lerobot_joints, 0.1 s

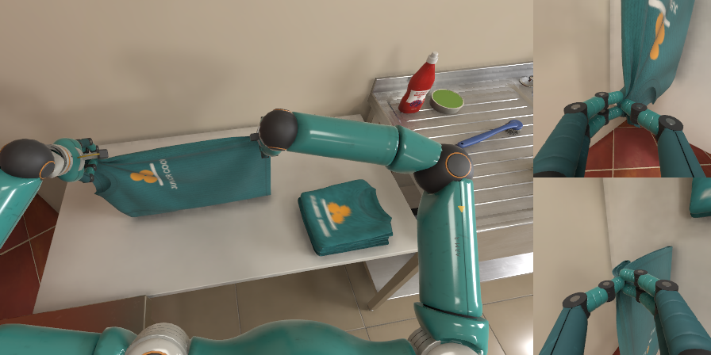R joints 143 41 -77 92 78 -85 -105, 582 61 279, 65 11 -76, -74 -13 -65, 0, tips 0 -6 142, 12 5 144, -12 7 145. L joints 141 120 -85 113 88 -78 34, 509 477 277, 65 11 -75, -74 -13 -66, 0, tips 0 7 143, 12 -7 144, -12 -6 144. Torso joints 354. Base. Camera 34 57 842, 60 0 -80, 1 -100 0
{"right_j1.pos": 143.4, "right_j2.pos": 40.6, "right_j3.pos": -76.9, "right_j4.pos": 92.1, "right_j5.pos": 77.8, "right_j6.pos": -84.9, "right_j7.pos": -105.4, "right_grip.pos": 0, "right_thumb_x.pos": 0.0, "right_thumb_y.pos": -5.5, "right_thumb_z.pos": 142.4, "right_index_x.pos": 11.5, "right_index_y.pos": 4.6, "right_index_z.pos": 144.3, "right_middle_x.pos": -11.5, "right_middle_y.pos": 6.9, "right_middle_z.pos": 144.6, "left_j1.pos": 141.4, "left_j2.pos": 119.5, "left_j3.pos": -85.1, "left_j4.pos": 112.7, "left_j5.pos": 88.3, "left_j6.pos": -77.5, "left_j7.pos": 34.5, "left_grip.pos": 0, "left_thumb_x.pos": 0.0, "left_thumb_y.pos": 7.2, "left_thumb_z.pos": 142.6, "left_index_x.pos": 11.5, "left_index_y.pos": -6.7, "left_index_z.pos": 144.4, "left_middle_x.pos": -11.5, "left_middle_y.pos": -6.3, "left_middle_z.pos": 144.5, "t1.pos": 354.4, "forward.pos": 0.0, "left.pos": 0.0, "turn_left.pos": 0.0}

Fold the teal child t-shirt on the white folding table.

{"right_j1.pos": 143.9, "right_j2.pos": 39.1, "right_j3.pos": -76.8, "right_j4.pos": 86.1, "right_j5.pos": 75.9, "right_j6.pos": -83.2, "right_j7.pos": -109.3, "right_grip.pos": 0, "right_thumb_x.pos": 0.0, "right_thumb_y.pos": 12.7, "right_thumb_z.pos": 131.0, "right_index_x.pos": 11.5, "right_index_y.pos": -9.9, "right_index_z.pos": 136.4, "right_middle_x.pos": -11.5, "right_middle_y.pos": -10.1, "right_middle_z.pos": 136.5, "left_j1.pos": 140.9, "left_j2.pos": 115.6, "left_j3.pos": -84.0, "left_j4.pos": 107.2, "left_j5.pos": 87.3, "left_j6.pos": -76.0, "left_j7.pos": 33.2, "left_grip.pos": 0, "left_thumb_x.pos": 0.0, "left_thumb_y.pos": -12.4, "left_thumb_z.pos": 131.0, "left_index_x.pos": 11.5, "left_index_y.pos": 8.7, "left_index_z.pos": 136.9, "left_middle_x.pos": -11.5, "left_middle_y.pos": 8.7, "left_middle_z.pos": 137.1, "t1.pos": 354.4, "forward.pos": 0.0, "left.pos": 0.0, "turn_left.pos": 0.0}
